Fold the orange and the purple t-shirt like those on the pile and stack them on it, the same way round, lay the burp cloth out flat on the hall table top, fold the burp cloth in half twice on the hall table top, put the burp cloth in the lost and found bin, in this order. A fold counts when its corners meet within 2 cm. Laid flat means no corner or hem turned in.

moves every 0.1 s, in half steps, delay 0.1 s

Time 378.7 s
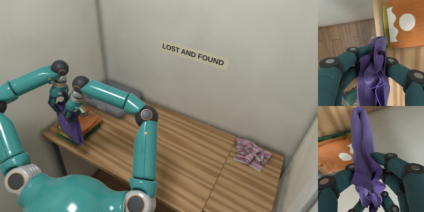C540 R398705470463592514437486423001t500489645i512507645m488507648e488670443 L376704488475597502562514577004t500514646i512494647m488492648e332669445

B543488548
B533490538
B523493527
B513496515
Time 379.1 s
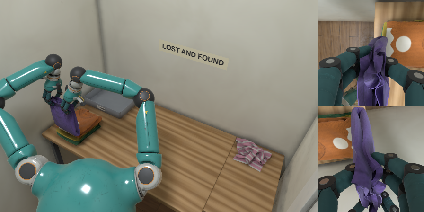C540 R391705482462592508448486416001t500489645i512507645m488506647e484670464 L367704497475597499551514585004t500514646i512494647m488492648e329669448

hold
hold
hold
hold
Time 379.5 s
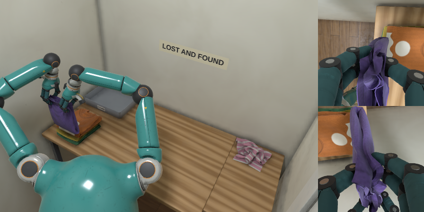C540 R389705483462592508450486415001t500489645i512507645m488506647e483670466 L366704497475597498550514586004t500514646i512494647m488492648e328669448

hold
hold
hold
hold
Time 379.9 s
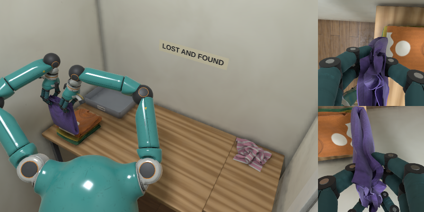C540 R390705483462592508450486415001t500489645i512507645m488506647e484670466 L366704497475597498550514586004t500514646i512494647m488492648e329669448

hold
hold
hold
hold
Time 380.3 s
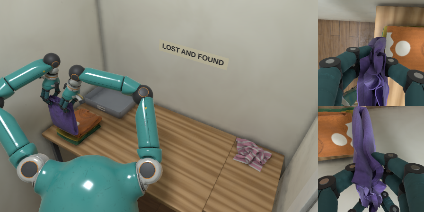C540 R390705483461592508450486415001t500489645i512507645m488506647e484670466 L366704497475597498550514586004t500514646i512494647m488492648e329669448

hold
hold
hold
hold
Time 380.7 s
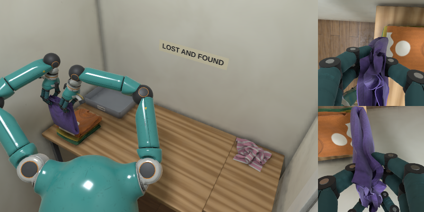C540 R390705483461592508450486415001t500489645i512507645m488506647e484670466 L366704497475597498550514586004t500514646i512494647m488492648e329669448

hold
hold
hold
hold
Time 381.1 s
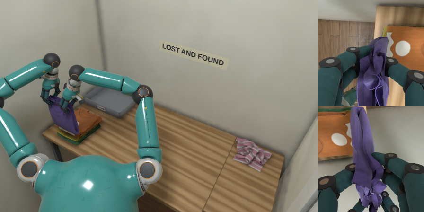C540 R390705483462592508450486415001t500489645i512507645m488506647e484670466 L366704497475597498550514586004t500514646i512494647m488492648e329669448

hold
hold
hold
hold
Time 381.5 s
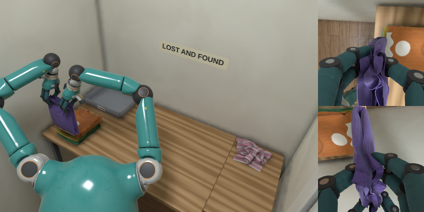C540 R390705483462592508450486415001t500489645i512507645m488506647e484670466 L366704497475597498550514586004t500514646i512494647m488492648e329669448

hold
hold
R496502501 L495500503
R491502504 L490502506
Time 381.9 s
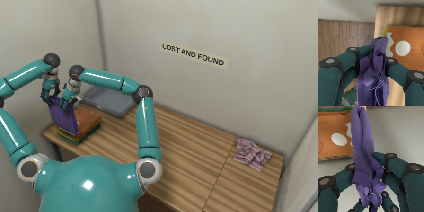C540 R389705483461592508450486415001t500489645i512507645m488506647e483670466 L365704497475597498550514586004t500514646i512494647m488492648e328669448

R484504508 L481506510
R478508513 L476510513
R473514516 L474516512
R474520514 L477520511
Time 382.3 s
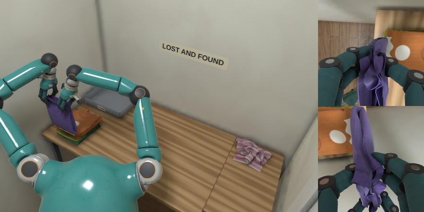C540 R385706485462592508450486415001t500489645i512507645m488506647e478671466 L361706500475597498550514586004t500514646i512494647m488492648e326671448

R483526512 L486526509502500500500
R494530509 L494532509
R500532508 L500532508
R504530509e510510509 L506530510
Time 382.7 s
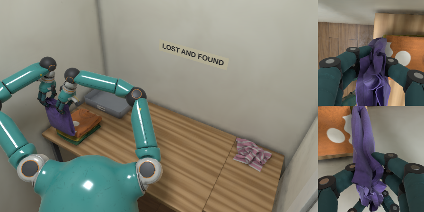C540 R382713488462592508450486415001t500489645i512507645m488506647e477675468 L359713502475597499550514586004t500514646i512494647m488492648e324674448

R510528517500498502500e514510510 L510526517
R515522524 L515524524498500501500e520496519
R516520527498500501500 L516520528
R514516526 L517518531
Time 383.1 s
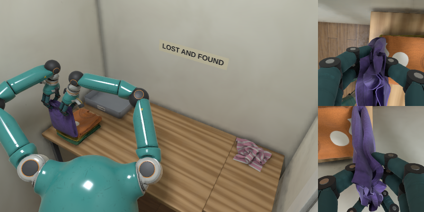C540 R385718492461592507450485415001t500489645i512507645m488506647e480677471 L362718506474597498550515586004t500514646i512494647m488492648e328674452

R514518528498500501500 L514520528498500500500
R514520528 L514520526
R514520528 L514522526500500502500
R514522526 L512522528500500502500
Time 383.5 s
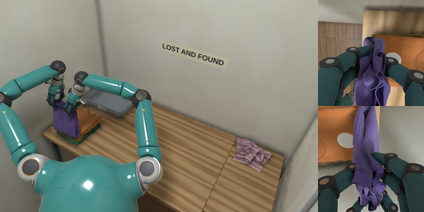C540 R388722498460591506450484415001t500489645i512507645m488506647e482681473 L365722512474596497550516585004t500514646i512494647m488492648e332675457

R515522524498500500500 L512524528
R517524525 L514526528
R515524524498500501500 L514524526500500502500
R513524524 L512522526
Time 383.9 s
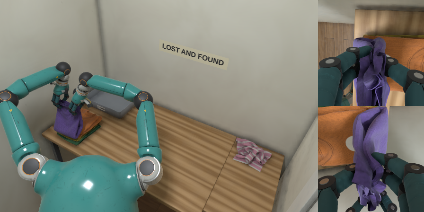C540 R392728504460591504451482415001t500489645i512507645m488507647e485686475 L368728519473596496549517585004t500514646i512494647m488492648e337677462

R512524526 L513524524
R513524524 L511526521498500500500
R513524522e509510504 L510524519
R510520517500500502500 L511522515
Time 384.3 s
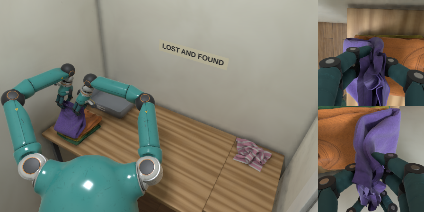C540 R395733509459591504451482415001t500489645i512507645m488507647e487689477 L370733523473596495549519585004t500514646i512494647m488492648e341680466

R507516512 L507516512
R506512508 L506512510
R503506505
hold
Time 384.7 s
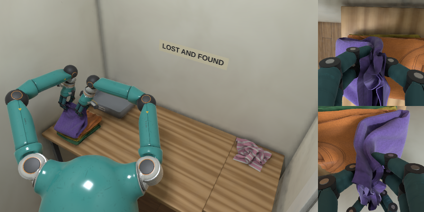C540 R396736511459591504451481415001t500489645i512507645m488507647e488691478 L372736525473596495549519585004t500514646i512494647m488492648e343681468

R500500500
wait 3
R500500498
hold
hold
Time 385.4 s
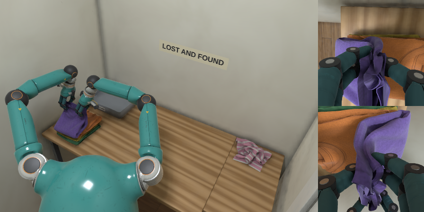C540 R396736511459591504451481415001t500489645i512507645m488507647e488691478 L372736525473596495549518585004t500514646i512494647m488492648e343681468

hold
R500498502498500500500 L501498502498500501500
R501496504 L505496505
R504494507 L506494508
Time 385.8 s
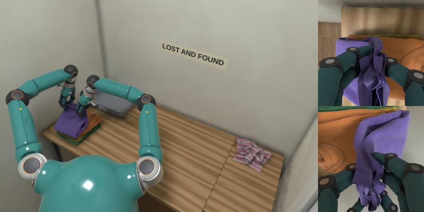C540 R396735511459591503451481415001t500489645i512507645m488507647e487691478 L372735526472596494549520585004t500514646i512494647m488492648e344681468

R506492510 L506492508
R505492514 L508492510500500502500
R506494516498500501500 L509492513498500501500
R508496516 L511494515
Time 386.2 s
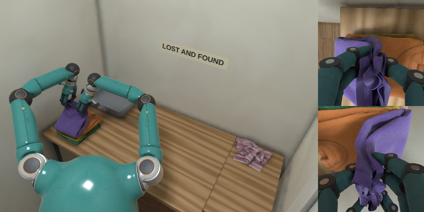C540 R397734514458591503451480415001t500489645i512507645m488507648e487691478 L374734528472596493549521585004t500514646i512494647m488492648e348681470

R510498517 L510496517498498501500
R508498516498500500500 L508498516
R508500516 L508498516
R508502516 L508500516
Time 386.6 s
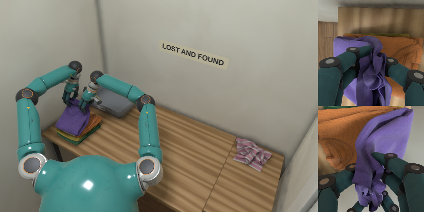C540 R399733517458591501451479416001t500489645i512507645m488507648e487692478 L376733531471595492548522585004t500514646i512494647m488492648e352682472

R508502516500500502500 L508502516500502502500
R507502514 L506504516
R505502514 L505504514498500501500
R502502511 L504504509
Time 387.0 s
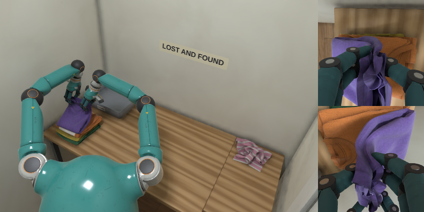C540 R401734520458591501451478416001t500489645i512507645m488507648e487694479 L377733535470595491549523584004t500514646i512494647m488492648e357683474

R502502507498500500500 L502502507
hold
hold
L500500500
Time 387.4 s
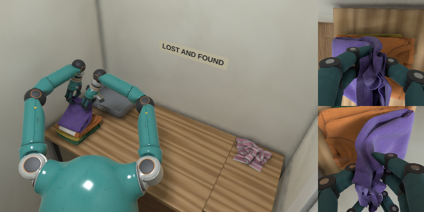C540 R401734522458591500451477416001t500489645i512507645m488507648e486694479 L378734536470595491549524584004t500514646i512494647m488492648e359684476

hold
R500500502
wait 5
R502504500 L500504500
R501508502 L501508502
R503514505e502500500 L503512505
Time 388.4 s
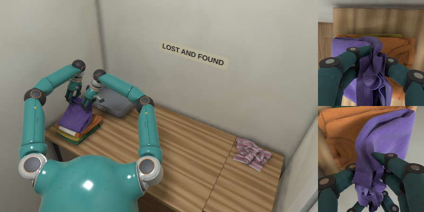C540 R401735522458591500451477416001t500489645i512507645m488507648e486695479 L378735536470595491549524584004t500514646i512494647m488492648e359685476

R503516505500500502500 L504516507
R502518507 L504518507
R504522509 L504518507498500500500
R504522509498500500500 L502520507498500501500
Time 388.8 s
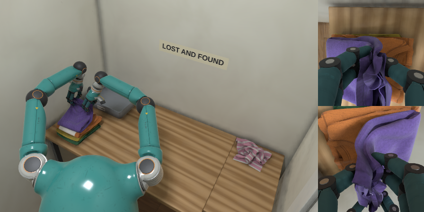C540 R402739523457590500451477416001t500489645i512507645m488507648e487697479 L379738537470595490549524584004t500514646i512494647m488492648e361687477

R504522507 L502522507e511506505
R504524507 L504524507
R508524508500500502500 L506522508498500500500
R506522510498500501500 L506524508498500501500
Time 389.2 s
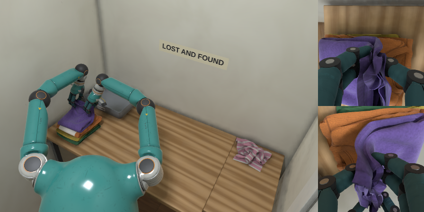C540 R403744525457590499451476416001t500489645i512507645m488507648e487700480 L380743539470595489549525584004t500514646i512494647m488492648e363689479

R506522510498500501500 L504526509498500501500
R504522507498500501500 L504524509498500501500
R504522507 L504522509
R504520507498500501500 L504520509500500502500
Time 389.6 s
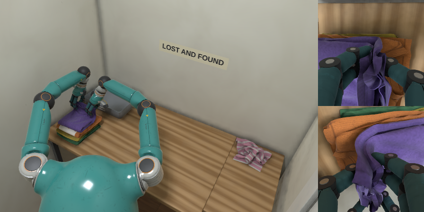C540 R404749527456590497451474417001t500489645i512507645m488507648e488703481 L381749541469594488548527583004t500514646i512494647m488492648e367693480

R504518507 L504516507498500501500
R503512505 L503512505
R501508504 L503508503
L501504502
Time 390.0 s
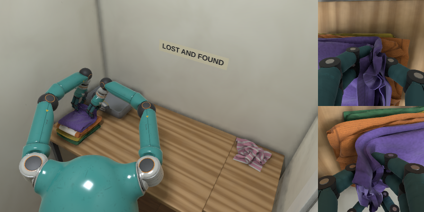C540 R405752528455589497451473417001t500489645i512507645m488507648e488705481 L381751542468594487548528583004t500514646i512494647m488492648e369696482

hold
hold
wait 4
R501500502t500520490i500487494m500482491 L501498502t500488495i500509496m500509496
R503498505t500511495i500495498m500491495 L503498505502500499500t500493497i500503497m500504497
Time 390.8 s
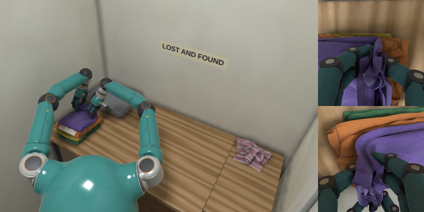C540 R405752528455589497451473417001t500489645i512507645m488507648e488705481 L381752542468594487548528583004t500514646i512494647m488492648e370696482

R506498508502500499500t500496499i500507500m500507498 L504498509t500503499i500491499m500492499
R508496510505500497500t500497500i500506501m500506499 L505496512504500499500t500500499i500495499m500496499
R509496514505500497500t500488501i500514501m500515499 L509496514505500497500t500509500i500487500m500488499
R510494517507500498500t500492501i500508501m500509500 L511494515507500496500t500505500i500494500m500494499
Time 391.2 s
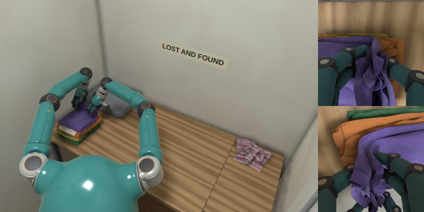C540 R406751530457590499451475416010t500486645i512513646m488512646e487705481 L383751544469594489548526584011t500515645i512487646m488487647e372697482

R508494516507500496500t500488500i500511500m500512500 L511494515507500496500t500512500i500489500m500489500
R508494516507500496500t500497500i500503500m500504501 L508490516507500496500t500504500i500496500m500496500
R508494516509500496500t500491500i500510500m500510500e499486498 L510492519509500496500t500510500i500489500m500490500
R512492519510500494500t500496500i500505500m500504500 L512494519509500496500t500503500i500495500m500496500
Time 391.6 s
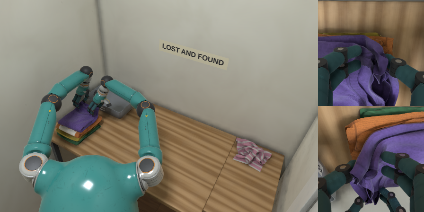C540 R408750534459591503450481415031t500475645i512523647m488524647e487703481 L385749548472596494549519585031t500525645i512477647m488477646e373697482

R512490519510500494500t500489500i500512500m500511500 L512494519510500494500t500510500i500489500m500489500
R512492519510500494500t500497500i500503500m500503500 L509494521510500494500t500503500i500496500m500496500
R513492522509500496500t500493500i500507500m500507500 L509494523509500496500t500507500i500492500m500492500
R511494521507500496500t500497500i500503500m500504500 L511496521509500496500t500504500i500496500m500496500
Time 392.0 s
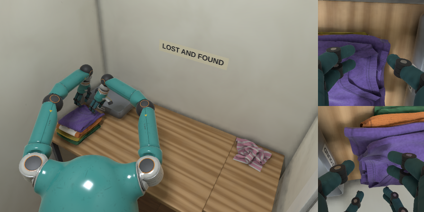C540 R411748539463592510450489414048t500467646i512532647m488532647e486701481 L387748553476597501550511586047t500533645i512468647m488469646e376697482

R510494517510502494500t500497500i500503500 L512494517510500494500
R506488510510500494500 L507488512510500494500
R501482502507500496500 L501480504507500496500m500499500
R499478498 L498476500
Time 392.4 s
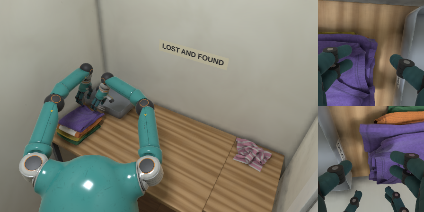C540 R413747542466593515450496414054t500464646i512535647m488535647e486700480 L389746556479598507550504587054t500536645i512465647m488465646e376696482

R497474495502500499500 L497474497502500499500
R497474495502500499500 L497474495502500499500
R498474493502500499500 L498474493502500499500
R498474493 L498476491
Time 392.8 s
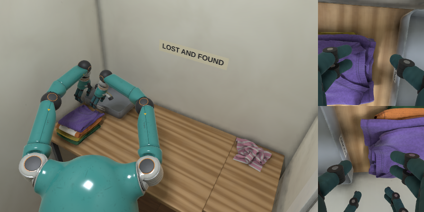C540 R413741541468593518449499414055t500464646i512535647m488535647e485696479 L389740556481598510550501587054t500536645i512465647m488465646e372692480

R499476494 L500476492
R500476492e504482493 L502474492
R500476490e504480493 L502476492
R500476490 L500478490
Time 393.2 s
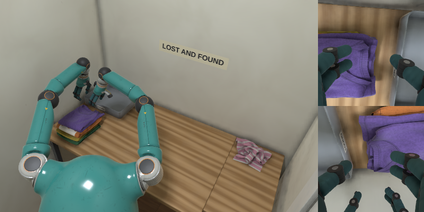C540 R413735539468593518449500414055t500464646i512535647m488535647e486692478 L389735554481598510550501587054t500536645i512465647m488465646e372689479

R502478490 L503478488
R503478488 L505478489
R503480488 L505480489
R502484490 L504482491
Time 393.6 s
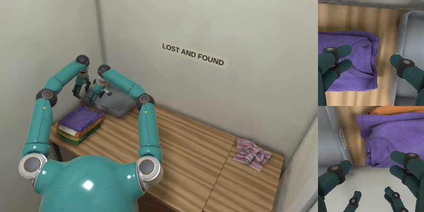C540 R413730537468593518449500414055t500464646i512535647m488535647e487690477 L389730551481598510550501587054t500536645i512465647m488465646e370686478

R502488492 L502488492
R501492496 L501492494
R500494498
hold
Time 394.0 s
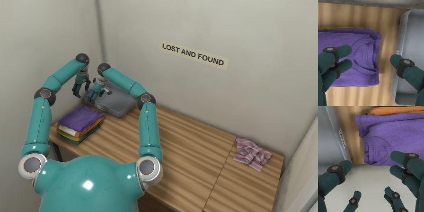C540 R413728535468593518449500414055t500464646i512535647m488535647e487689477 L390727550481598510550501587054t500536645i512465647m488465646e370684477

hold
hold
R497502495 L495500495
R490502489502500499500t500501500i500499500m500499500 L489500487502500499500t500499500i500501500
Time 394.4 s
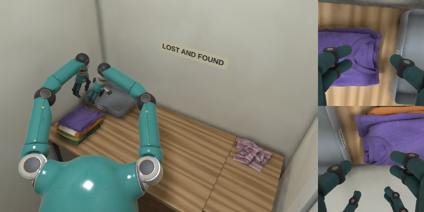C540 R413728535468593518449500414055t500464646i512535647m488535647e488689477 L390727549481598510550501587054t500536645i512465647m488465646e369684477

R481500483503498495500t500505499i500496499m500496499 L480500479503498495500t500495500i500504500m500503500
R473500475502498492500t500503500i500497500m500497500 L474502471504498493500t500497500i500503500
R471504468502498492500t500507499i500495499m500495499 L470506464504498493500t500495499i500504499m500504499
R467508465504496491500t500502500i500498500m500498500 L469508460504496493500t500489497i500509498m500509498e426482466
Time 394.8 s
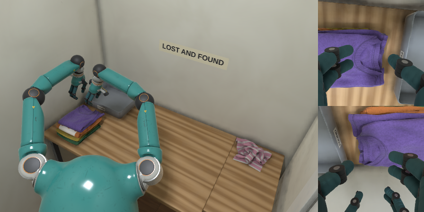C540 R408728530472594520451504413047t500468645i512532646m488532646e484687476 L384728543485598513549496587048t500533645i512468646m488468646e354681473

R470508464504496491500t500504500i500497500m500497500 L469506458504496491500t500498500i500501500m500501500
R472508462504498491500t500510498i500492499m500492499e478484490 L469506458506498491500t500494499i500505500m500505500
R472512464504498491500t500501500i500499500m500499500e476486490 L469512460506498493500t500502501i500500501m500500501
R470514464504496491500t500507498i500494499m500494499e474488490 L469514460504496493500t500496500i500503500m500503500
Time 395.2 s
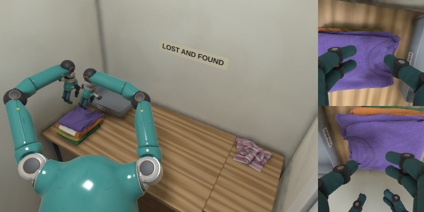C540 R402730522479595523453510412034t500475644i512526646m488526646e480684474 L378730534491598517546489588036t500526644i512473646m488473646e339679464

R471518460506498493500t500497501i500500501m500500501 L473516459504498493500t500501502i500500501m500501501
R474520461507500496500t500503500i500498500m500498500 L475520459505500495500t500497500i500503500m500503500
R476524461507500496500t500498502i500500501m500500501 L475524459507500496500t500501500i500501500
R479528460507500496500t500504500i500497500m500497500 L475530459507500496500t500496499i500504499m500503500
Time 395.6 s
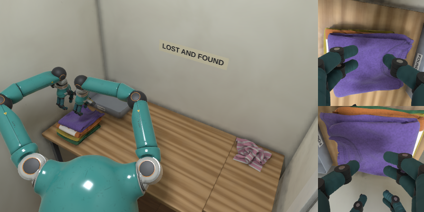C540 R396735514483595527454517413033t500475645i512525646m488525646e476682472 L372734525495597522545483588033t500525645i512475646m488475646e326681456

R481530460505500497500t500500501i500499501m500499501 L477534459505500497500t500500501i500501500
R485532461505500497500t500504499i500497499m500497499 L481536460505500497500t500496500i500503500m500502500
R488530464505500497500t500499500i500499500m500499500 L486534466505500497500t500500501i500501501
R489526469505500497500t500499500m500500501 L489530471505500497500t500496499i500503500m500503500
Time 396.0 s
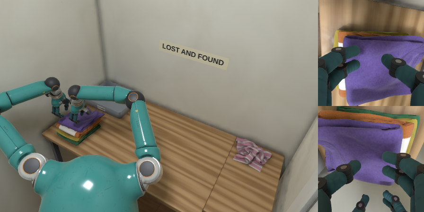C540 R392742505485594531455522414028t500478645i512523646m488523646e474682472 L368742517497596526545478587029t500523645i512477646m488477646e317685448

R493520478504500499500t500502500i500498500m500498500e491492494 L493520478t500501500i500501500m500501500
R495516485t500499500i500501500m500501500 L495512486502500499500
R498508493t500503499i500498499m500497499 Li500499500
Rt500499500i500500501m500500501 L499502498
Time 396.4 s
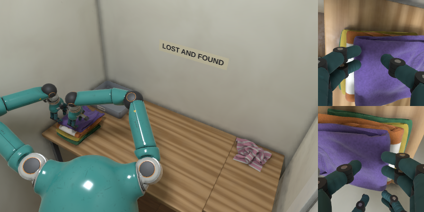C540 R391745502486593533455524414028t500477645i512522646m488523646e473681471 L366745514498596528544476586028t500523645i512478647m488478646e314687445

Rt500499501i500500501m500500501
Rm500501500
R500500500500500498500
R499504498 L500502500
R497508495 L499506498
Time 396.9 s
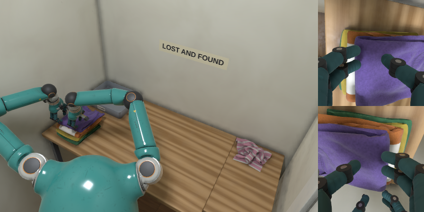C540 R391745502487593533455524414029t500476646i512523647m488523646e472681471 L366745514498596528544476586029t500523645i512477647m488478646e314687445

R497512495500500498500 L497512495500500498500
R498516493 L498516493
R498520493501500496500 L496520491500500498500
R498522493499502496500 L496522491500500498500
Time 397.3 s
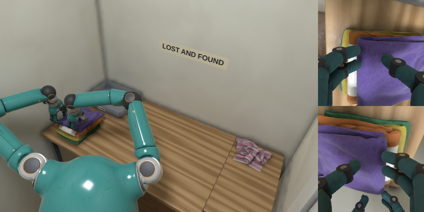C540 R390748500488593534455525414029t500476646i512523647m488523646e470682471 L366748512499596528544475586029t500523645i512477647m488478646e312689443

R497524495 L497524495e494502492
R499526498500500498500 L498526500500502498500e499500498
R500524500 L500522502
R498518501 L500518502
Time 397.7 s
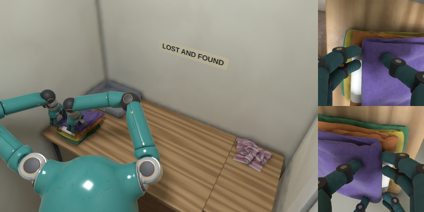C540 R390753500490594534455526414029t500476646i512523647m488523646e469685471 L365753512501596529544474586029t500523645i512477647m488478646e311689443

R500514502 L500514500
R500512500 L500510500
R500506500 L500506500
L500502500
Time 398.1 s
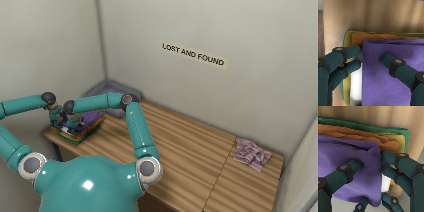C540 R390756500490594534456526414029t500476646i512522647m488523646e468686472 L365756512501596529544474586029t500523645i512477647m488478646e311690443

hold
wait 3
R501502502t500502500i500498500m500498500 L501500502t500498500i500502500m500501500
R503502505t500506498i500495498m500496499 L501500504t500497499i500503499m500502500
R503502505t500516494i500487496m500488497 L501502504t500487496i500510497m500510498
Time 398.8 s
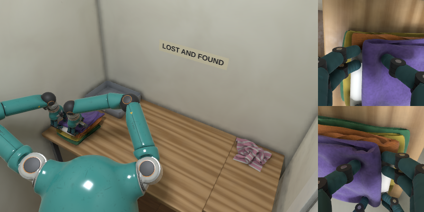C540 R390757500490594534456526414027t500478646i512522647m488522646e469686472 L365756512501596529544474586027t500523645i512478647m488478646e311690443

R501500504t500526488i500479492m500480493 L501502504t500496500i500505500m500504500
R501500504t500526486i500478491m500479491 L501500504m500503501
R501502502t500520490i500482493m500483493 L501500502t500500502i500502501m500502501
L501500502t500498501i500504500m500504500
